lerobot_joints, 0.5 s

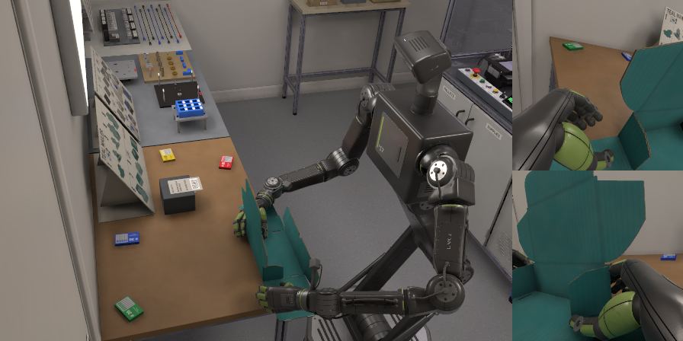R joints 5 14 -10 82 102 -40 -46, 493 -79 18, 19 84 -51, 87 10 49, 63, tips 32 16 125, 21 92 126, 4 95 125, -12 91 122, -27 92 108. L joints 29 51 -51 86 112 -26 4, 508 176 48, -5 -81 -58, -100 5 1, 43, tips 15 -18 124, 21 -76 125, 4 -76 125, -12 -77 122, -27 -79 109. Torso joints 473. Base. Camera 898 1187 1278, -24 -76 -60, -96 27 4
{"right_j1.pos": 4.7, "right_j2.pos": 14.1, "right_j3.pos": -9.7, "right_j4.pos": 81.5, "right_j5.pos": 101.9, "right_j6.pos": -39.9, "right_j7.pos": -46.2, "right_grip.pos": 65, "right_thumb_x.pos": 32.3, "right_thumb_y.pos": 16.0, "right_thumb_z.pos": 125.4, "right_index_x.pos": 20.7, "right_index_y.pos": 92.5, "right_index_z.pos": 125.6, "right_middle_x.pos": 4.3, "right_middle_y.pos": 94.6, "right_middle_z.pos": 125.4, "right_ring_x.pos": -12.4, "right_ring_y.pos": 91.2, "right_ring_z.pos": 121.6, "right_little_x.pos": -27.5, "right_little_y.pos": 92.1, "right_little_z.pos": 108.2, "left_j1.pos": 29.4, "left_j2.pos": 51.4, "left_j3.pos": -50.5, "left_j4.pos": 86.2, "left_j5.pos": 111.6, "left_j6.pos": -26.5, "left_j7.pos": 3.6, "left_grip.pos": 45, "left_thumb_x.pos": 14.8, "left_thumb_y.pos": -17.8, "left_thumb_z.pos": 124.3, "left_index_x.pos": 20.6, "left_index_y.pos": -76.4, "left_index_z.pos": 125.4, "left_middle_x.pos": 4.4, "left_middle_y.pos": -76.2, "left_middle_z.pos": 125.1, "left_ring_x.pos": -12.1, "left_ring_y.pos": -77.3, "left_ring_z.pos": 121.9, "left_little_x.pos": -27.3, "left_little_y.pos": -78.9, "left_little_z.pos": 108.8, "t1.pos": 473.0, "forward.pos": 0.0, "left.pos": 0.0, "turn_left.pos": 0.0}

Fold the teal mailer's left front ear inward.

{"right_j1.pos": 4.4, "right_j2.pos": 13.3, "right_j3.pos": -9.5, "right_j4.pos": 80.5, "right_j5.pos": 101.9, "right_j6.pos": -40.1, "right_j7.pos": -48.9, "right_grip.pos": 70, "right_thumb_x.pos": 15.2, "right_thumb_y.pos": 7.2, "right_thumb_z.pos": 125.0, "right_index_x.pos": 20.5, "right_index_y.pos": 87.5, "right_index_z.pos": 125.2, "right_middle_x.pos": 4.3, "right_middle_y.pos": 90.0, "right_middle_z.pos": 125.4, "right_ring_x.pos": -12.4, "right_ring_y.pos": 85.0, "right_ring_z.pos": 121.6, "right_little_x.pos": -27.5, "right_little_y.pos": 87.2, "right_little_z.pos": 109.2, "left_j1.pos": 27.4, "left_j2.pos": 50.1, "left_j3.pos": -46.9, "left_j4.pos": 86.0, "left_j5.pos": 108.5, "left_j6.pos": -28.3, "left_j7.pos": 5.0, "left_grip.pos": 45, "left_thumb_x.pos": 14.9, "left_thumb_y.pos": -17.9, "left_thumb_z.pos": 124.3, "left_index_x.pos": 20.7, "left_index_y.pos": -77.0, "left_index_z.pos": 125.4, "left_middle_x.pos": 4.4, "left_middle_y.pos": -76.1, "left_middle_z.pos": 125.2, "left_ring_x.pos": -12.2, "left_ring_y.pos": -76.6, "left_ring_z.pos": 121.9, "left_little_x.pos": -27.3, "left_little_y.pos": -78.1, "left_little_z.pos": 109.2, "t1.pos": 472.9, "forward.pos": 0.0, "left.pos": 0.0, "turn_left.pos": 0.0}
